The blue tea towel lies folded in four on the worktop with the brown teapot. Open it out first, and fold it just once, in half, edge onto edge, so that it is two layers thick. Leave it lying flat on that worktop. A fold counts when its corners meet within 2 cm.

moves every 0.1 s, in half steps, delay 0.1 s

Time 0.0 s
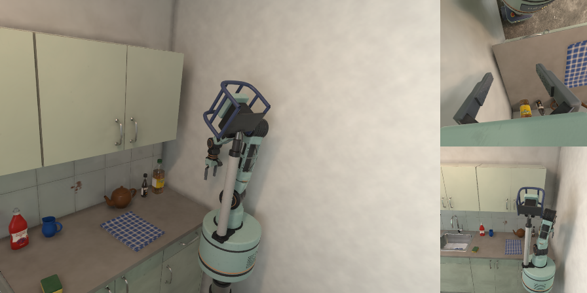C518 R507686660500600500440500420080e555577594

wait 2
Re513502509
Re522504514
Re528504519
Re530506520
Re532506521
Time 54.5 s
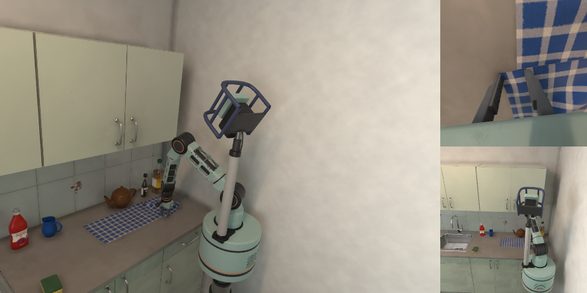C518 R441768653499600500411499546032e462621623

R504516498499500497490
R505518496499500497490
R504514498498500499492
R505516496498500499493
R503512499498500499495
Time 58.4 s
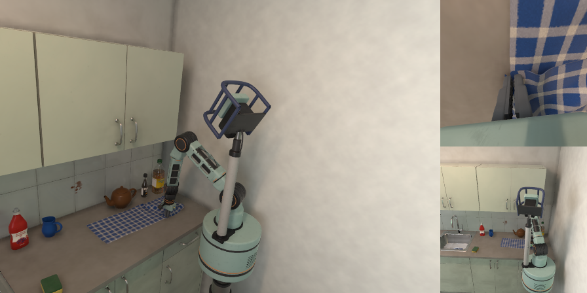C518 R445770652496600502411495545002e465620629

hold
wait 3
R508484503498496499500
R518452502498490499500
R528428504497478498500
R537420503496470499500
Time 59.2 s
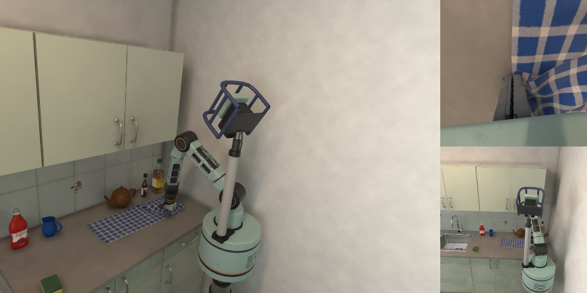C518 R446768652496600501410496544002e467618629

R529444503497474498500
hold
hold
hold
hold
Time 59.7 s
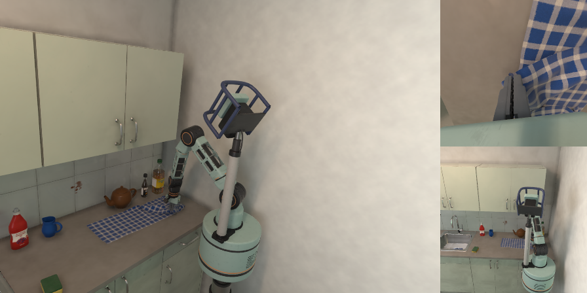C518 R451758652497600499405498530002e474609626

hold
hold
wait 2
R518476502497486501500
R536454504496472499500
R553438506494460498500
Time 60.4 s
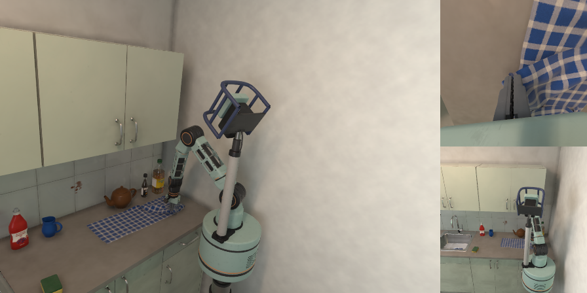C518 R451757652497600499404498529002e474609627

R562438508492458497500
R568446506492456497500
R574452508492456497500
R580460510492456497500
R583470509492456497500
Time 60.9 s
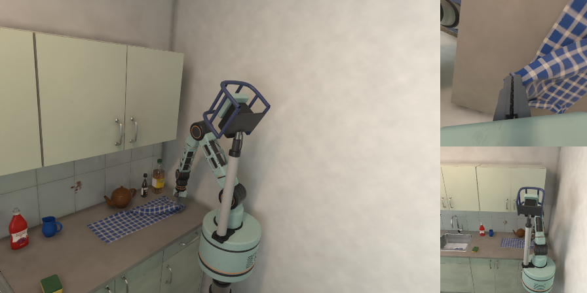C518 R464745654499600493400499499002e488598628

R584480510494456498500
R586492511494456498500
R586502511494458498500
R586514511492458497500
R583526509492458497500
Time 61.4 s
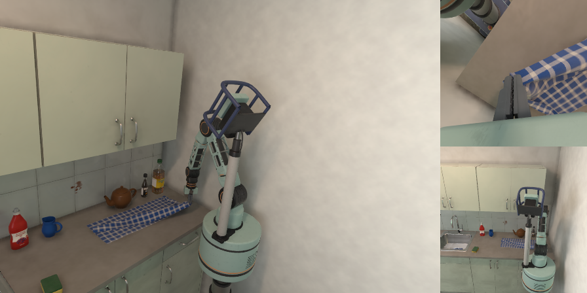C518 R482741656503599489406499467002e499594633

R580536510492456497500
R575544509494456498500
R571552509494456498500
R564558509494456498500
R558564507494458498500
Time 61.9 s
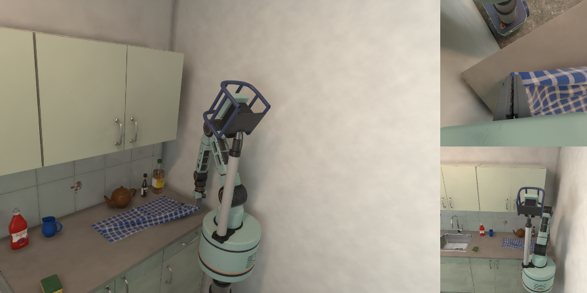C518 R500750658509598485423498437002e504600648

R551570507494462498500
R544574505497468498500
R534568506498478499500
R527558503
R516536501
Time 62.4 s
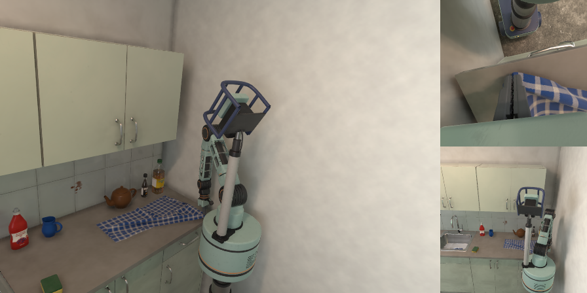C518 R509764659514598484439496421002e501611659

hold
hold
R500500500
hold
hold
R500494500500500500538
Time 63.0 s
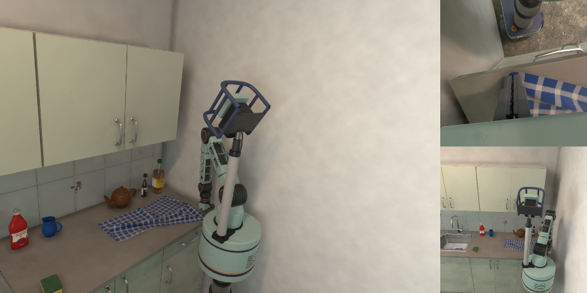C518 R511768660514598485440496420002e500615663

R499488502
R499484502
R499480502
R502466504
R506452506
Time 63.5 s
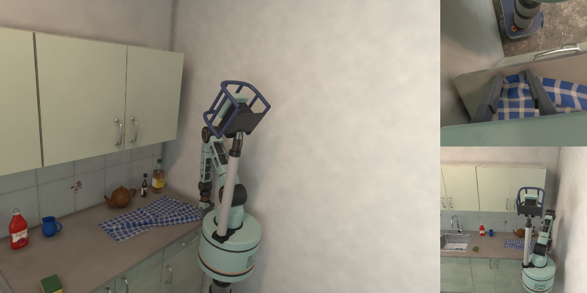C518 R510766660514598485440496420040e501613661

R507438504
R503438502
R500454500
hold
R500492500
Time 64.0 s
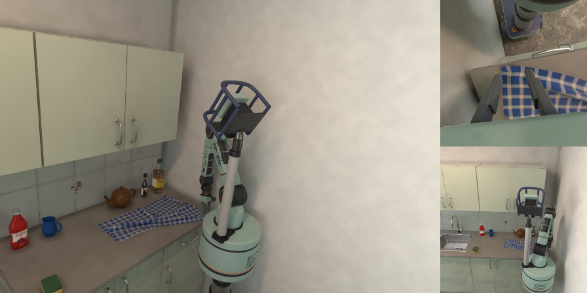C518 R511755661514598485440496420040e506603654

hold
hold
R461486484502504501500
R418474468503508502500
R382470451505510503500
R372476444505510503500
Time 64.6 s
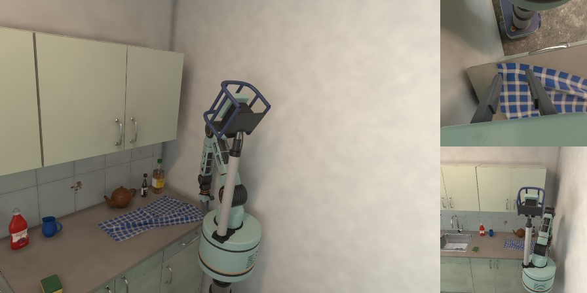C518 R506753659513598485439497421040e505601650

R370486443505510503500
R368490442505510503500
R368492439505510503500
R369494437505512503500
R372496437504512505500
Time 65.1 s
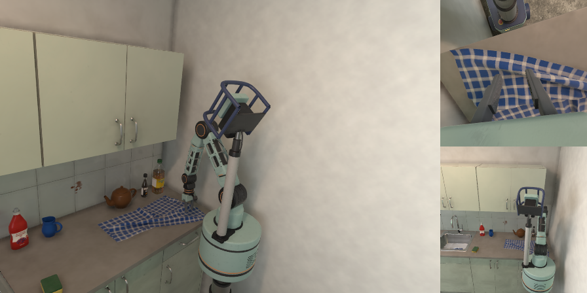C518 R478749647511599489433499426040e491599635

R370496436504512505500
R371496434504510505500
R371498434505510503500e443520424
R372500432505510503500
R372500432505510503500
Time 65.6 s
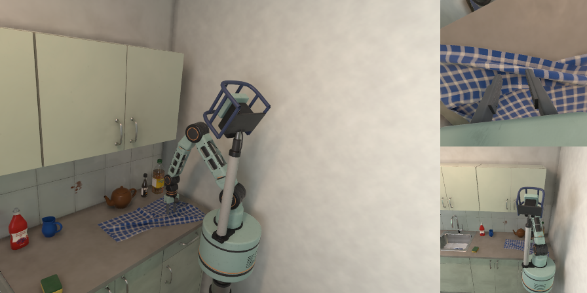C518 R448748632507599491427499432040e477603617

R373502431505510503500
R373502431505510503500
R374504429505510503500
R375504427506510506500
R378506427506512506500
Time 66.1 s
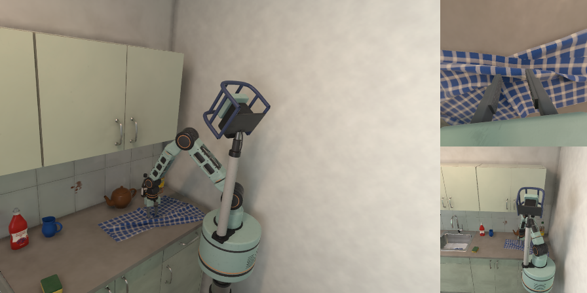C518 R423749619505600494422501437040e468609605

R378508427506512506500
R377512426505512503500
R379516425505510503500
R385528427505510503500
R397538432505510503500
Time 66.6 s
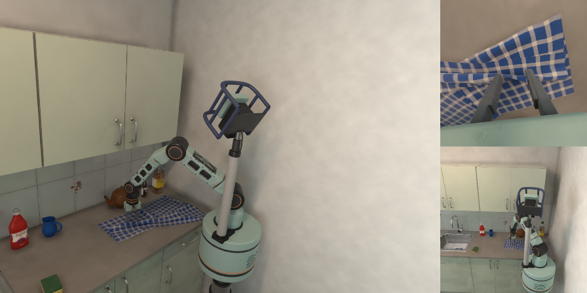C518 R395751602502600498417501444040e455624589

R428532453
R463518476
hold
hold
hold
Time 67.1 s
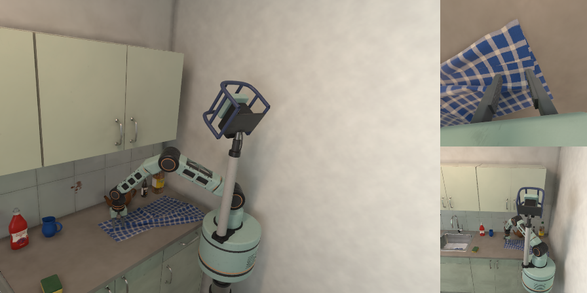C518 R383756595501600500415501448040e451632584

hold
R493526503
R486552503
R486564503
R492554502
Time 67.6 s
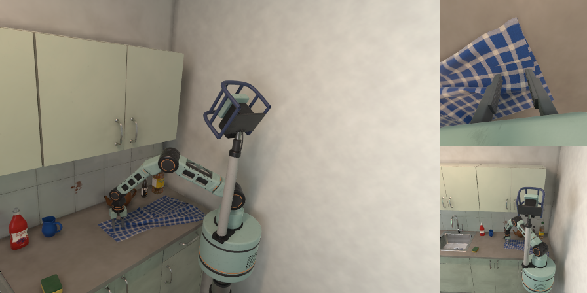C518 R382761595501600500415501448040e448637585

R499536502
R502528501501500503491
R500520500
R502516501500500500490
R502516501501500498490
